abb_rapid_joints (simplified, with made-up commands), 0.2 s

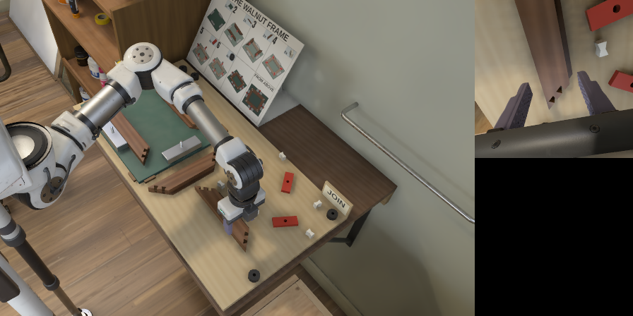R joints -25 102 95 115 82 80 0, 619 -236 69, 1 0 -100, 100 3 1, 61. Torso joints 688. Base. Camera 260 -658 1028, 39 49 -78, 82 -58 5
MoveAbsJ [-25.2,102.1,95.5,115.1,81.6,80.1,-0.4], v10, fine, tool0;
g_MoveTo 61.5;
Set_torso [687.6];
Set_base [0.0,0.0,0.0];

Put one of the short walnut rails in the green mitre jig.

MoveAbsJ [-25.4,101.0,96.9,115.4,83.0,78.9,-0.1], v80, fine, tool0;
